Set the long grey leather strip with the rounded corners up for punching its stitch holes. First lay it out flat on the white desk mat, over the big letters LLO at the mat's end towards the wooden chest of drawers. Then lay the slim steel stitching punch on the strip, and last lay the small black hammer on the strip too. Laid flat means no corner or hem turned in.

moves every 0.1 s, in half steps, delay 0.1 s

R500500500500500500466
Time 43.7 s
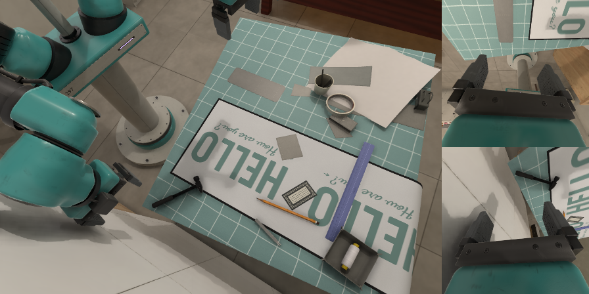C567 R428618271500600500566500575094 L496603373500600500433500425094

R507502502500496500500 L503506501
R519502506500490500500 L503516503500498500500
R540508512500478500500 L508538506500496500500
R562516515497462499461 L513562508500494500500
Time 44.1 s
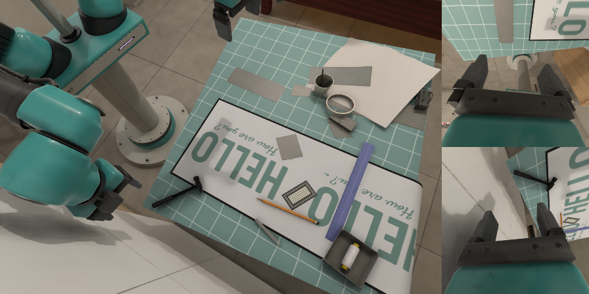C567 R434620273500600500557500583060 L498609374500600500435500424094

R573524511492448496500 L518580511500494500500
R573526504487438492500 L520588510500492500500
R567528498484434491500 L520594510500492500500
R559528493482434489500 L520596510500492500500
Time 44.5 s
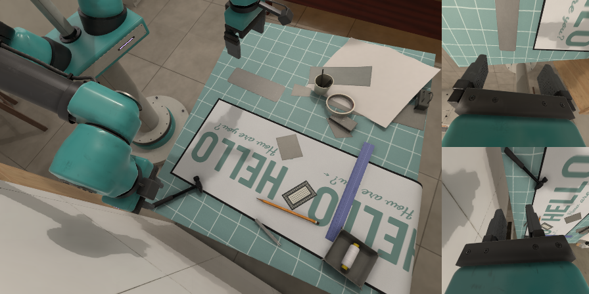C567 R450626273507599491513508599035 L502629376500600500439500420094

R556526491480434490500 L520596510500492500500
R555526488477434493500 L520598510500492500500
R553526488475434494500 L518590511499492498500
R550526487473434496500 L516582509499492498500
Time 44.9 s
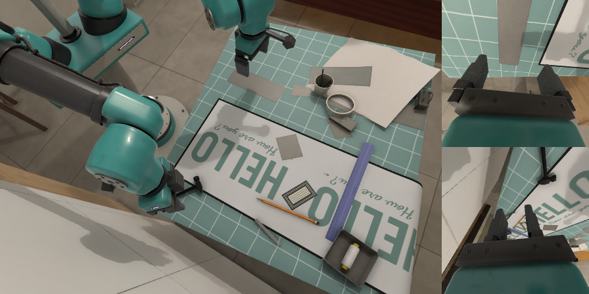C567 R460631271517597482470523593035 L506648378500600500444500417094

R549526488470436498500 L511562507500494500500
R550528487468438498500 L506544506500496500500
R549528489466440501500 L503520503
R549530488465440503500
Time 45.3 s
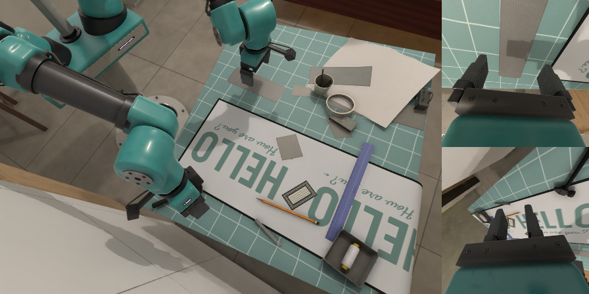C567 R471637269528591471432541561035 L508658379500600500446500416094

R549532488464440506500
R550528487462442507500 L500500500
R551526489460442507500
R552526491457444510500
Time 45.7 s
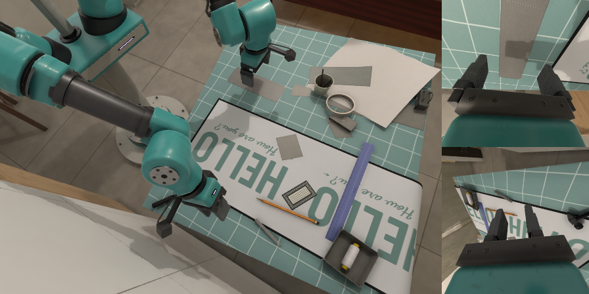C567 R482643266538584461412546513035 L508658379500600500446500416094

R552524491455446511500
R551526489456448513500
R550528487454450514500
R553528488453450516500
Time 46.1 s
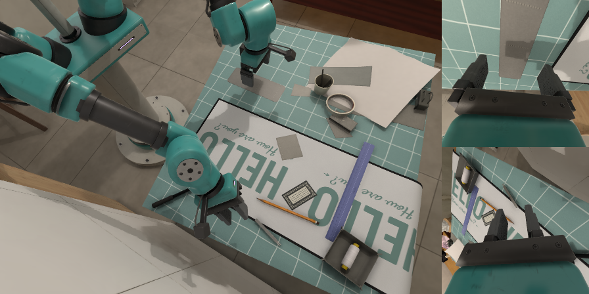C567 R493649264547574451412532464035 L508658379500600500447500416094

R551524489455454516500
R545520489456460515500
R533516491464470512500
R523512494475480508500
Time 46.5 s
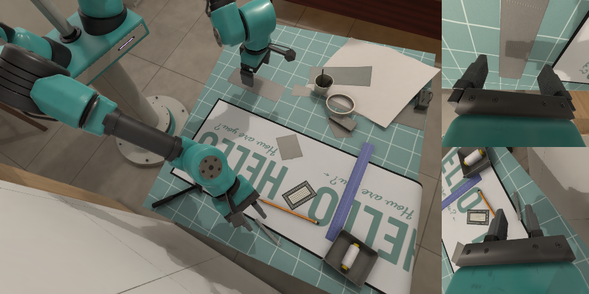C567 R502654262554564445426505433035 L508658379500600500446500416094

R513506495488490502500
hold
R499498498500500500500
hold
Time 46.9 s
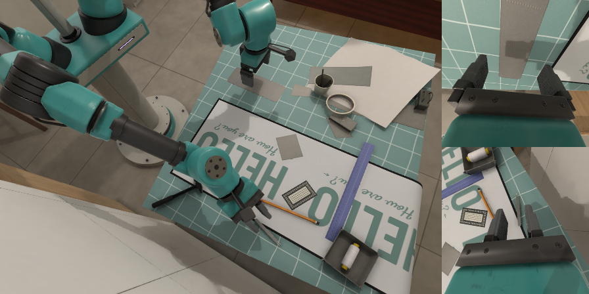C567 R504654261555562444429500430035 L508658379500600500446500416094

hold
R502502499 L500502500
R503514497 L500514500
R506528494 L500528500
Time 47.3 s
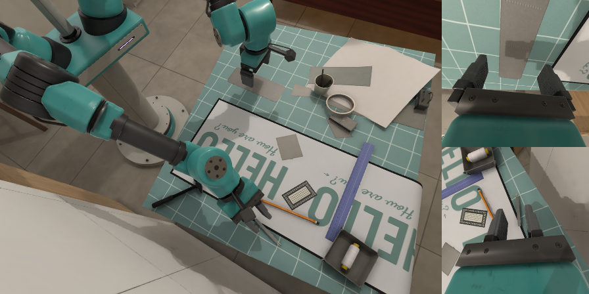C567 R504656261555562444429500430035 L508660379500600500447500415094

R511548488 L502548499
R513560487498502501500 L501558497
R509552490 L499554498
R503532497 L499534498
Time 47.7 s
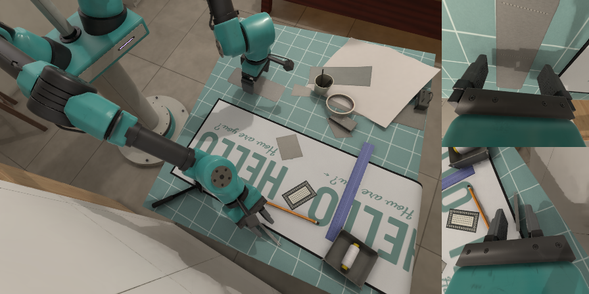C567 R506666259554562443428499430035 L508670379500600500446500416094

L500520500
R500504500 L498510501
L498506501
R500502500 L500504500500502500500
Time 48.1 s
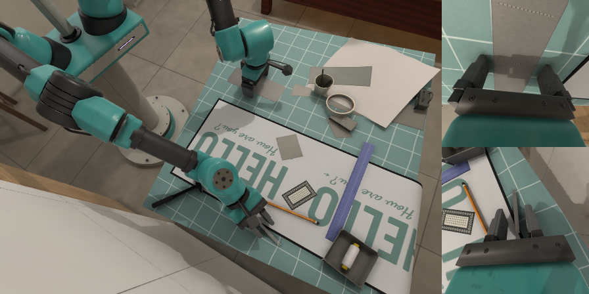C567 R506668259554562443428499431035 L508673379500600500447500415094

R500500500500500500465 L500502500500502500460
L500502500500500500460
R500500500 L500502500500500500460
L500504500500500500460
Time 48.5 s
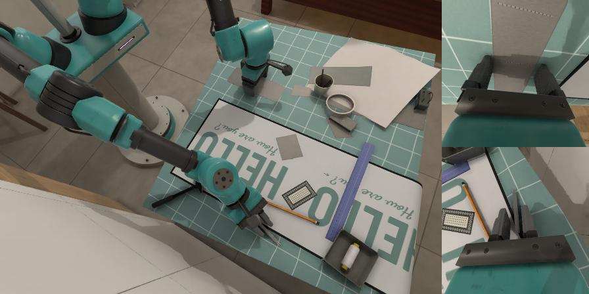C567 R506668259554562443428499431015 L508673379500600500446500416071

L500504500500500500490
L499504498500500500490
L500504500500500500490
L500502500500500500490
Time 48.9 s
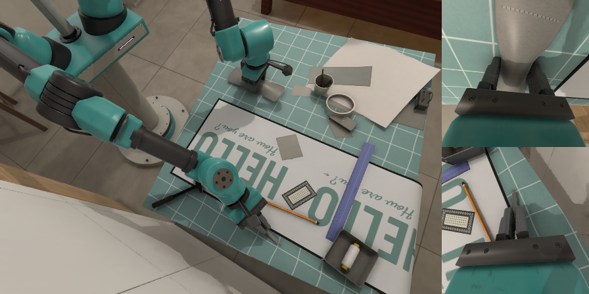C567 R506668259554562443428499431007 L508673379500600500446500416043

L500504500500500500490
L500502500500500500490
L500504500500500500493
hold
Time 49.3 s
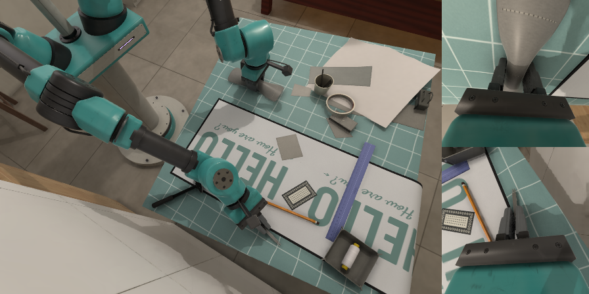C567 R506668259555562443428499430007 L508673379500600500446500416029

hold
L500502500
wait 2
R498488501 L498492501
R495472504 L497476499
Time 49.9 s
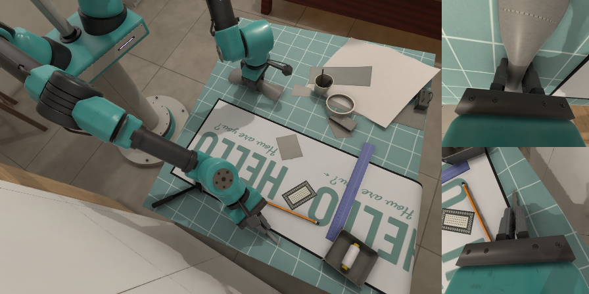C567 R506667259554562443428499431007 L507672379500600500446500416029

R479450512502500499500 L495452487
R458440519503500501500 L491440474
R430450524506498504500 L479456444
R412476532509496508500 L468482420
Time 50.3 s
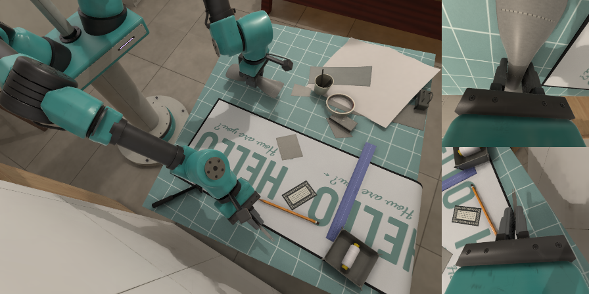C567 R495656263554564445428500430007 L504662370500600500446500416029

R399490532509498508500 L461496405500498500500
R395494534507498508500 L461500404
R391496533508496510500 L459498404500498500500
R394496536510496509500 L460498408
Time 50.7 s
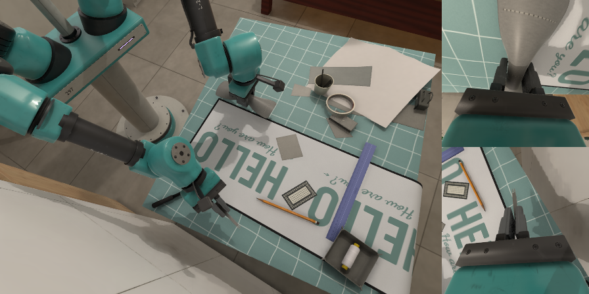C567 R475655270551569449430499429007 L496661352500600500448500415029

R396496536509498508500 L459498406500498500500
R405496531506498506500 L460498402
R431498520506498506500 L463496403
R460500512 L464500409500498500500
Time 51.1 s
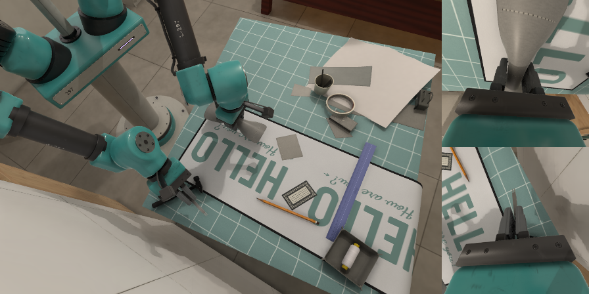C567 R456654277549574453431500428007 L487661331500600500448500414029

R481500506 L463506411
L466516421
L480534454498498501500
L492550484
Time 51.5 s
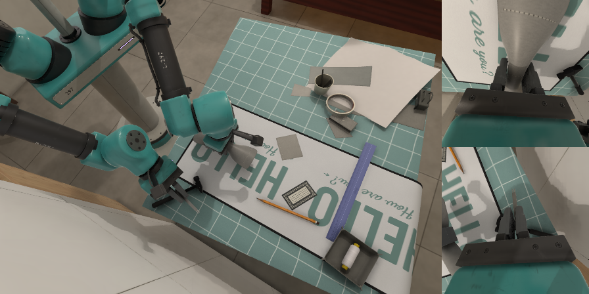C567 R453654278548574454431500428007 L480666315500600500450500413029

R500500500 L499546496
L500530500500500500540
L502512499500500500540
L502504499500500500540
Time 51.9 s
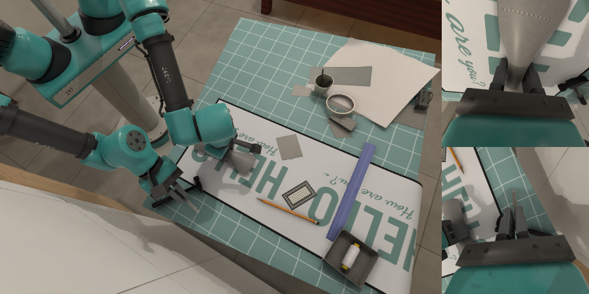C567 R453654278548574454431500428007 L480672315500600500450500413040

L500500500500500500540
L501500502500500500537
L500500500
hold
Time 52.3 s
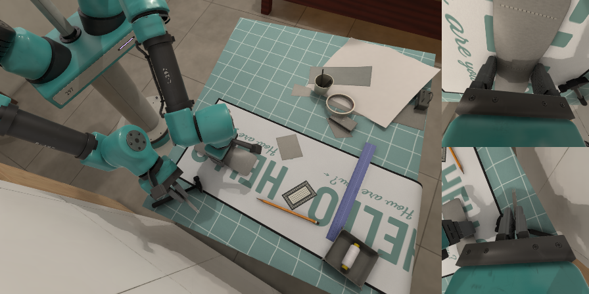C567 R453654278549574454431500428007 L480672315500600500450500413080

hold
hold
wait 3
L500488500
R501500502 L501472502500500500508
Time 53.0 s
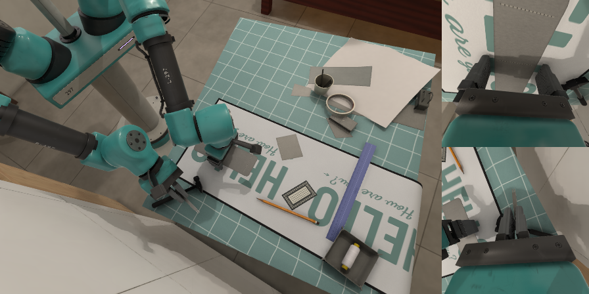C567 R453654278548574454431500428007 L480671315500600500450500413086

R503500509 L501448510
R510500522499498498500 L502434525
R517500543496496495500 L506440555
R524502564494494494500 L508458584
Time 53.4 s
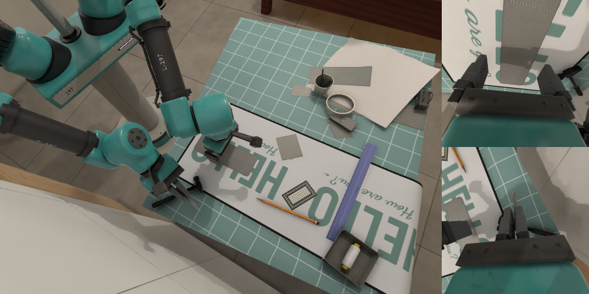C567 R455654281550573454432500427007 L480660319500600500450500413094

R527502579494492494500 L510468598500500500500
R528504588495492491500 L511474600
R533506590495492491500 L513476599
R536508591493492492500 L513478599
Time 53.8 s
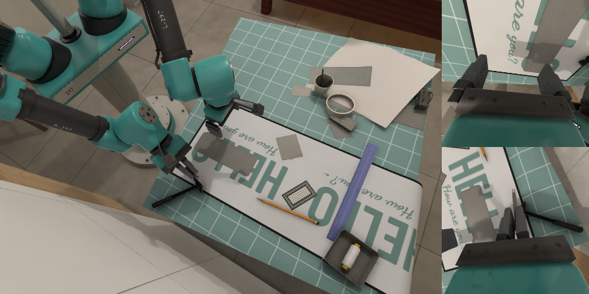C567 R461654299556568453436501423007 L483653340500600500450500413094

R534504592493492492500 L510478598
R531504591493492492500 L510478596
R529514579493492492500 L512478591
R522530564496494493500 L515482580
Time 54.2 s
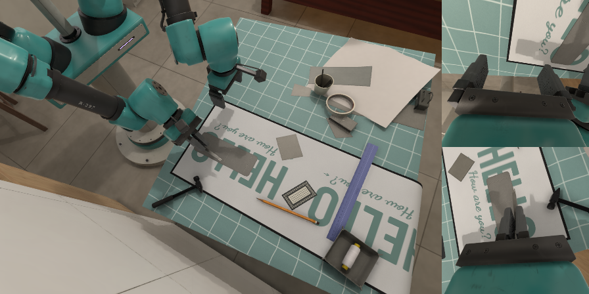C567 R469656318563562453440500420007 L486648361500600500450500413094

R513542538 L511486557
R505548513499498498500 L505490534
R500540500 L503494514
R499524498500500500514 L501500504
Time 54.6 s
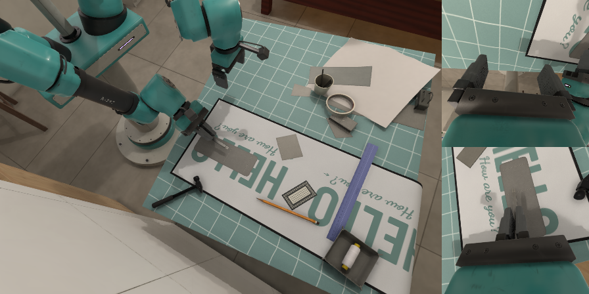C567 R471665325566560454442500418007 L488645372500600500450500413094

R499510498
L500500500
hold
hold
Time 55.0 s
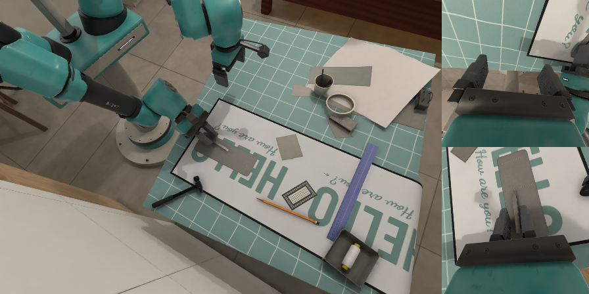C567 R471667325566560454442500418021 L488646372500600500450500413094

hold
R500488500
R499474498502502499519
R497458491510508499500
R492452482523516499500
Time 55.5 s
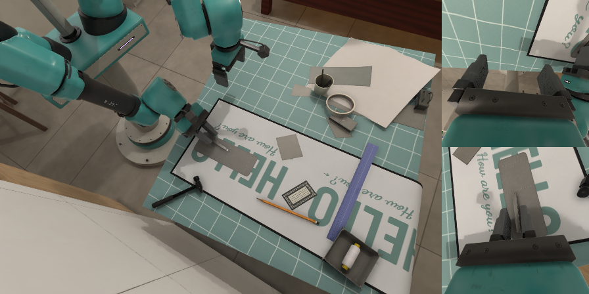C567 R471663325565560454441502419029 L488646372500600500450500413094

R486464473535526497500
R485482469542532498500
R485494467544536498500
R483498468544538498500
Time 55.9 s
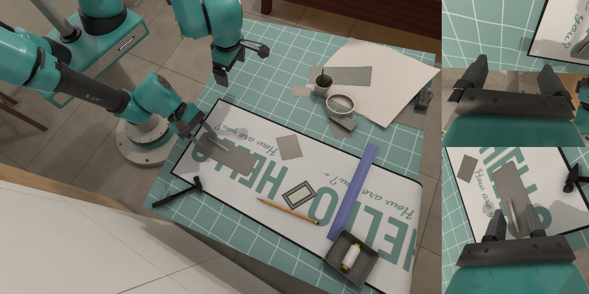C567 R468656319558571459427523436040 L488646372500600500450500413094

R483504468542540498500
R485502467539540502500
R484504465537542502500
R484504465537542502500
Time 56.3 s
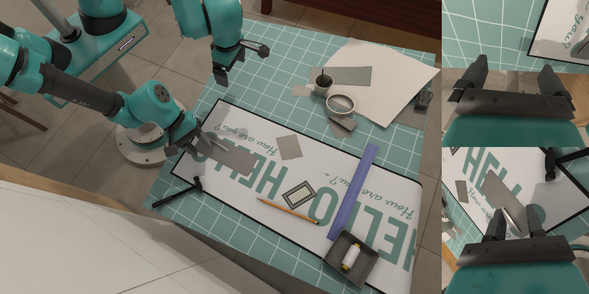C567 R464657312547582467412538471040 L488646372500600500450500413094

R483504468533542504500
R483502470529542505500
R484502472527542505500
R486502473525540506500
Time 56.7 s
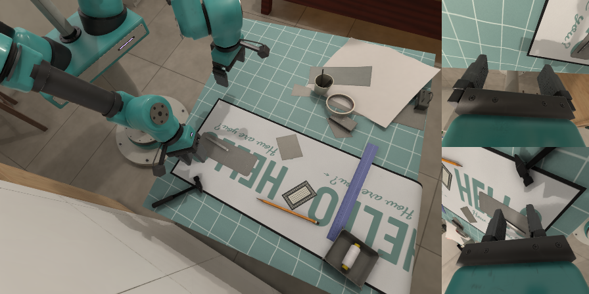C567 R460658304535591476409539515040 L488646372500600500450500413094

R486502473524540509500
R484502472522542509500
R481502470523544511500
R481502470522546514500
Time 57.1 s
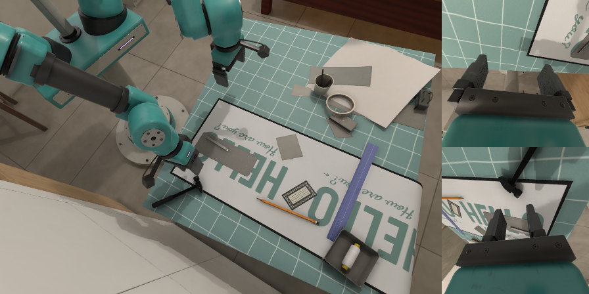C567 R457658297523596484417528549040 L488645372500600500450500413094

R484502472522550514500
R483502470520552514500
R483502468518550517500
R485502469516546516500
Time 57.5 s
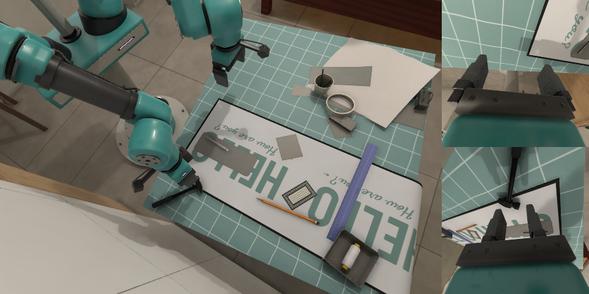C567 R453658291509599494441510580040 L488646372500600500450500413094

R486502473513542514500
R489500480508530512500
R494498489504516507500
R499500496501508504500
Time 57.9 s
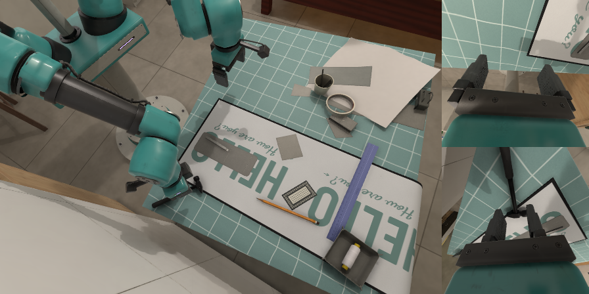C567 R451658286501600500460501591040 L488646372500600500450500413094

R499502498
hold
hold
R500510500
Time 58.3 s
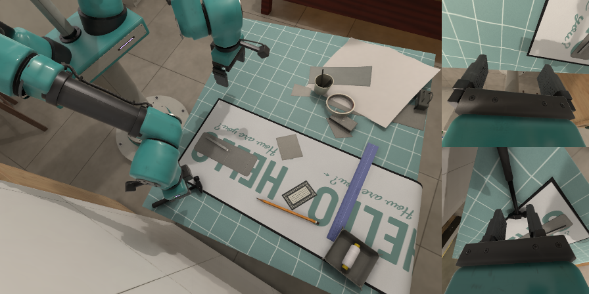C567 R451659286500600500462500592040 L488646372500600500450500413094

R502524499
R501546497
R499556496
R499550498
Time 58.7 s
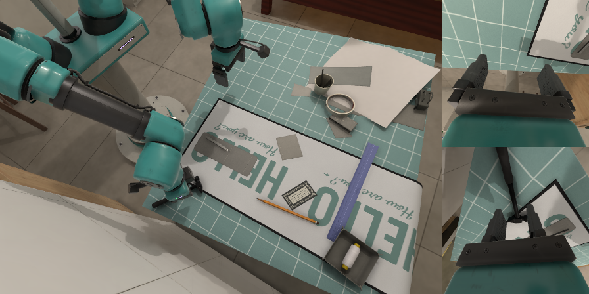C567 R451666286500600500462500592040 L488646372500600500450500413094

R500530500
hold
R500502500
hold
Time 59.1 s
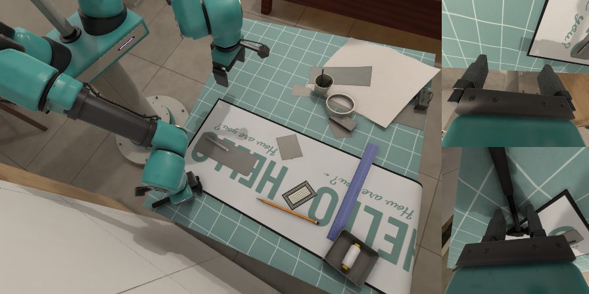C567 R451671286500600500462500592040 L488646372500600500450500413094

R500500500500500500460
hold
hold
hold
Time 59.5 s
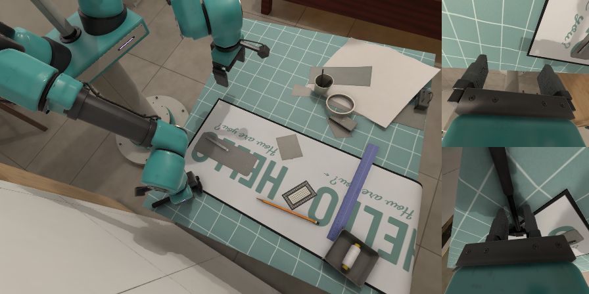C567 R451671286500600500462500592017 L488646372500600500450500413094

hold
hold
hold
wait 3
R500488500
